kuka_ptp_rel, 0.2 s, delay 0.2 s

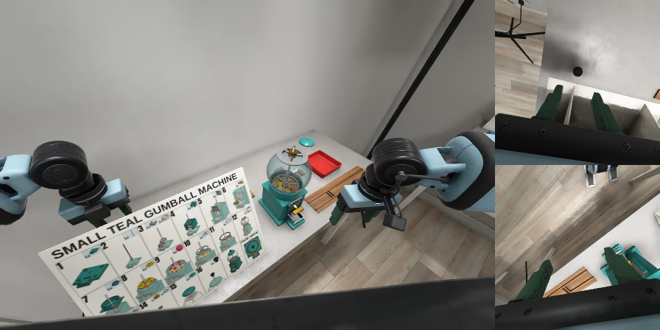R joints 118 70 -112 132 -90 82 -120, 329 -307 163, 0 0 -100, 0 100 0, 84. L joints 101 68 -93 123 88 -88 -96, 369 320 163, 0 1 -100, 49 -87 -1, 47. Torso joints 504. Base. Camera 115 -7 575, 74 -6 -67, -8 -100 0

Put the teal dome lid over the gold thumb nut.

L: PTP_REL {A1 -2.55, A2 -0.43, A3 -0.99, A4 -0.76, A5 -2.82, A6 2.59, A7 0.23}
L: GRIP(42.0)
